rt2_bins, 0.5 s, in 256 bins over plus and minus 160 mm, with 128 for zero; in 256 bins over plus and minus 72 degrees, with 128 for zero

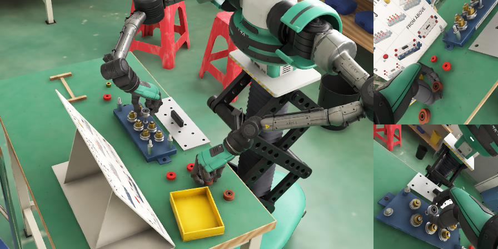R 448 -22 66, 0 0 -100, -100 1 0, 22, tips 15 27 125, 24 65 125, 6 62 125, -10 43 55, -22 42 51. L 394 281 14, 0 0 -100, -94 35 0, 22, tips 15 -26 124, 24 -63 125, 6 -65 125, -10 -43 56, -22 -41 51. Base. Camera 997 1161 1053, -40 -67 -62, -88 48 5

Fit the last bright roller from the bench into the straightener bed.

0 128 128 119 128 128 128 236 128 128 128 128 128 128 128 128 128 128 128 128 128 128 128 128 128 128 128 128 128 235 128 128 128 128 128 128 128 128 128 128 128 128 128 128 128 128 128 128
